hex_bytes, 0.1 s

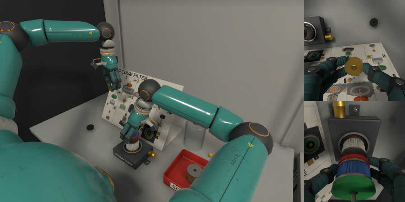R -80 446 517, -31 92 21, -54 1 -84, 50, tips 0 -36 145, 12 32 146, -12 31 146. L -183 324 702, -1 100 -1, -69 0 73, 23, tips 0 21 145, 12 -20 146, -12 -19 146. Base. Camera 563, 0 50 87, 100 0 0

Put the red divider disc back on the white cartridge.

81A804843800800800B8A800800800800800800800800800800800800800800800EF1800800800800800800800800800800800800
